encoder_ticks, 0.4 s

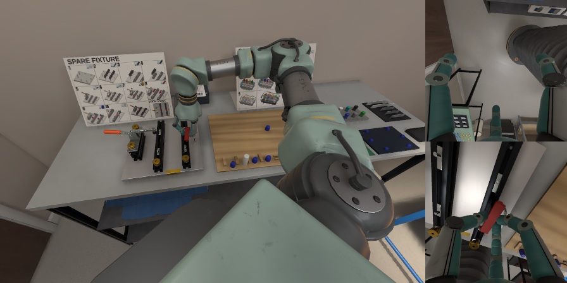R joints 98 56 -104 108 -115 92 -24, 475 -291 87, 3 6 -100, -67 -74 -6, 12, tips 0 -25 147, 8 5 146, -6 5 147. L joints -2 128 24 124 -79 100 -80, 307 333 323, 0 0 -100, 0 -100 0, 142, tips 0 82 147, 71 -41 147, -71 -41 147. Torso joints 376. Base. Head -43 49. Camera 83 -53 548, 48 -45 -75, -68 -74 0
3164,2681,861,3278,738,3100,1777,12,0,-25,147,8,5,146,-6,5,147,2022,3503,2318,3461,1149,3189,1137,142,0,82,147,71,-41,147,-71,-41,147,376,0,0,2048,1563,2603

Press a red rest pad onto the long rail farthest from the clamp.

3147,2655,857,3248,742,3072,1705,0,0,-13,143,5,-1,144,-3,-3,143,2023,3502,2318,3462,1149,3190,1137,142,0,82,147,71,-41,147,-71,-41,147,376,0,0,2048,1563,2603
